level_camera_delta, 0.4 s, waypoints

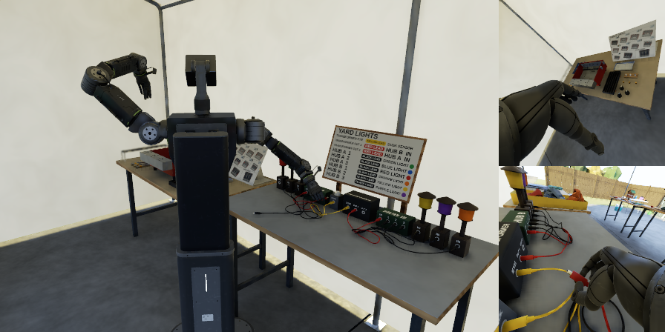R 386 659 1618, 50 86 0, 1 0 -100, 3, tips 14 26 90, 16 47 91, 6 37 55, -9 35 49, -18 34 45. L -530 143 1767, 0 100 0, 8 0 -100, 81, tips 13 10 103, 18 -89 104, 3 -90 105, -11 -90 102, -24 -88 86. Base. Camera 1570, 0 28 96, 100 0 0

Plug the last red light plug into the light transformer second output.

R506502493500514497497t500503499i501497498m500500500r500500500l500500500 L500500500 B500500500
